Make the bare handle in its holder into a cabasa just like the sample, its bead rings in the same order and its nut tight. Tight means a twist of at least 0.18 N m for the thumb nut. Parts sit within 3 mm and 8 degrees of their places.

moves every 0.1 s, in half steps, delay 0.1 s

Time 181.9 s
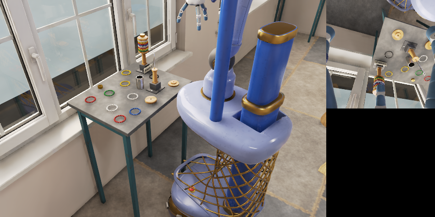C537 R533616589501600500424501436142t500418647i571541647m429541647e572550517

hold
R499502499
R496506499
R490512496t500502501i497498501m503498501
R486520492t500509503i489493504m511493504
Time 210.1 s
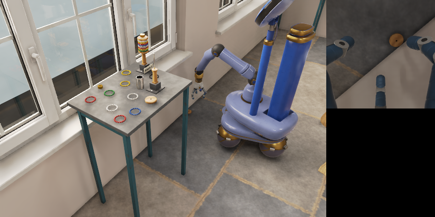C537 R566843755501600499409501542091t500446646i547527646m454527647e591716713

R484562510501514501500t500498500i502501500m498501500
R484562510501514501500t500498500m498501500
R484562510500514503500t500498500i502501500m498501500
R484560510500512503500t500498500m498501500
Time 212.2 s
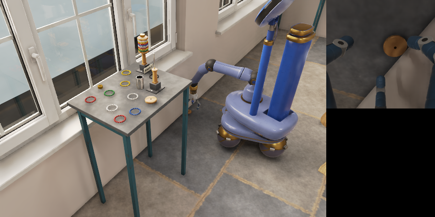C537 R557875762501600499420501560091t500446646i546527646m454527647e584750720

R487524510t500503500i498499500m502498500
R487524510t500502500i497498500m503498500
R487524510t500507499i492495499m509495499
R490524510t500501500i499499500m501499500
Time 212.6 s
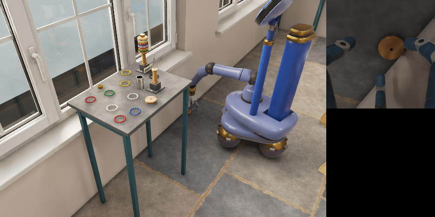C537 R554881764501600499420501560083t500449646i542524646m457524647e585758721

R493522507t500505500i494497500m506497500
R494520503501498501500t500499501i504502501m497502501
R496520501m497502500
R499522501t500499500m497502500
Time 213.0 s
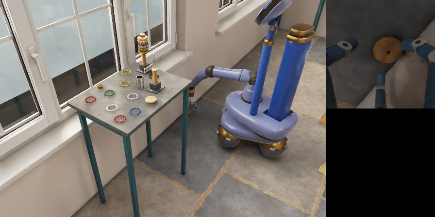C537 R552886765500600499419501559075t500453647i539522647m461522647e586764722

R500520500
R499520499
R499518499
R500514500
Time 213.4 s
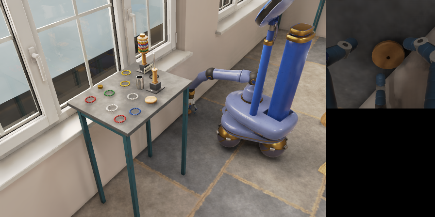C537 R552890765500600499419501559079t500452647i541524647m459524647e587769722

R500510503
R499506501
R500504500
hold
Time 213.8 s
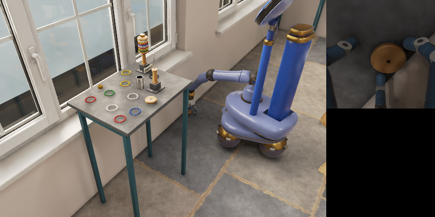C537 R552893766500600499419501559079t500452647i541524647m459524647e587771722

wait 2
R500500500t500502500i498499500m502498500
R500502500t500506499i493496499m507496499
R500504500t500501500i499500500m501499500
Rt500505499i494497499m505497499
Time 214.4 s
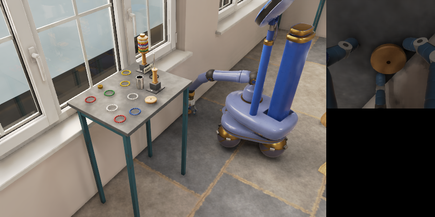C537 R552893766500600499419501559072t500455646i538522647m462522646e587771722

R500502500t500500501i501501500m499501500
Rt500502500i498499500m502499500
hold
Rt500504500i495497500m505497500
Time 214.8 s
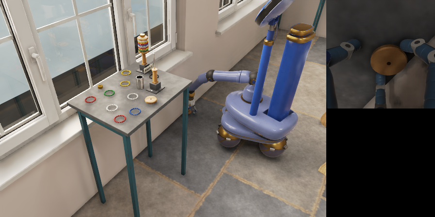C537 R552893766500600499419500559069t500457646i536521646m464521646e587772722

Rt500507499i490494498m509494498
Rt500509499i488493498m511493498
hold
R500498500t500498501i499502501m501503501
hold
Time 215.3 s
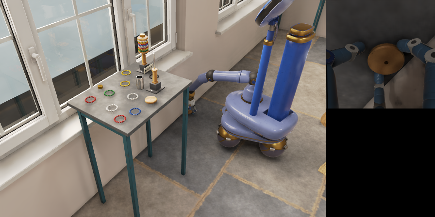C537 R552893766500600499419500559058t500465646i534517646m465516646e587772722

Ri499504500m501505501
Rm502503500
Ri498502499m503502500
hold
